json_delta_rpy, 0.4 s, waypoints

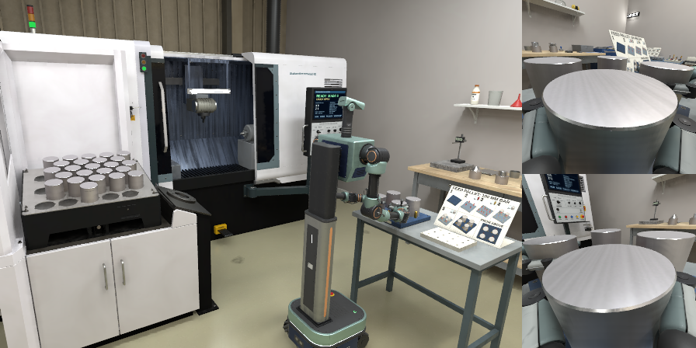R 538 -70 116, 71 71 -3, 71 -71 0, 74, tips 0 -48 144, 12 43 145, -12 44 145. L 537 60 115, 71 -71 -1, -71 -71 0, 77, tips 0 51 144, 12 -43 145, -12 -43 146. Base. Camera -1496 -1546 926, 51 83 -25, 85 -52 2

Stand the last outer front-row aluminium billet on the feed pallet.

{"right": {"position": {"x": -1.2, "y": 0.1, "z": 4.6}, "rotation": {"roll": -0.7, "pitch": 0.7, "yaw": 0.0}, "grip": 0.47, "thumb": {"thumb_x": 0.0, "thumb_y": 38.6, "thumb_z": -7.9}, "index": {"index_x": 0.0, "index_y": -30.4, "index_z": -4.8}, "middle": {"middle_x": 0.0, "middle_y": -30.6, "middle_z": -4.9}}, "left": {"position": {"x": -1.1, "y": 0.0, "z": 4.7}, "rotation": {"roll": 0.6, "pitch": 0.5, "yaw": 0.0}, "grip": 0.49, "thumb": {"thumb_x": 0.0, "thumb_y": -37.4, "thumb_z": -5.0}, "index": {"index_x": 0.0, "index_y": 26.6, "index_z": -3.3}, "middle": {"middle_x": 0.0, "middle_y": 26.2, "middle_z": -3.1}}, "base": {"forward": -0.2, "left": 0.0, "turn_left": 0.0}}
